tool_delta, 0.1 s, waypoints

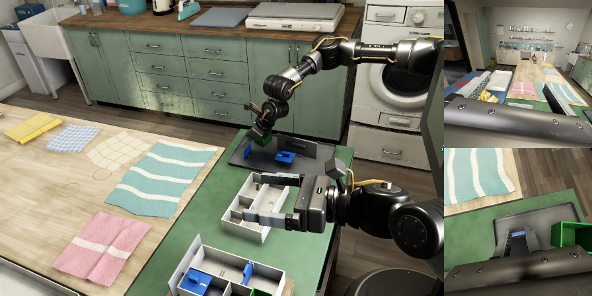R 4 836 1109, -52 82 24, 42 0 91, 27. L 16 469 458, -94 7 33, 34 18 92, 110. Base. Camera 1769, -7 61 79, 99 11 0

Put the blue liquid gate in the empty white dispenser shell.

R506500492501500500473 L500500499 B500500500
